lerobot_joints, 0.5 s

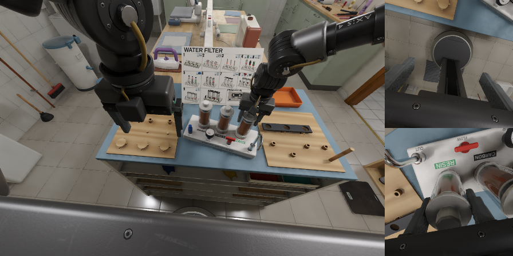R joints 121 18 -136 108 -48 19 -172, 512 -194 1019, 0 0 -100, 22 97 0, 57. L joints 134 20 -82 138 -70 44 -141, 297 108 1220, 0 0 -100, 0 -100 0, 110. Torso joints 780. Camera 124 5 1467, 59 5 -80, 9 -100 0
{"right_j1.pos": 121.4, "right_j2.pos": 18.1, "right_j3.pos": -135.8, "right_j4.pos": 108.2, "right_j5.pos": -48.4, "right_j6.pos": 18.5, "right_j7.pos": -172.3, "right_grip.pos": 52, "left_j1.pos": 133.9, "left_j2.pos": 20.1, "left_j3.pos": -81.9, "left_j4.pos": 137.6, "left_j5.pos": -69.6, "left_j6.pos": 43.5, "left_j7.pos": -141.2, "left_grip.pos": 100, "t1.pos": 779.9}

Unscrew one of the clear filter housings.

{"right_j1.pos": 127.3, "right_j2.pos": 12.3, "right_j3.pos": -146.5, "right_j4.pos": 110.5, "right_j5.pos": -36.0, "right_j6.pos": 20.0, "right_j7.pos": -172.0, "right_grip.pos": 43, "left_j1.pos": 134.1, "left_j2.pos": 20.4, "left_j3.pos": -81.6, "left_j4.pos": 137.9, "left_j5.pos": -69.4, "left_j6.pos": 43.8, "left_j7.pos": -140.8, "left_grip.pos": 100, "t1.pos": 779.2}
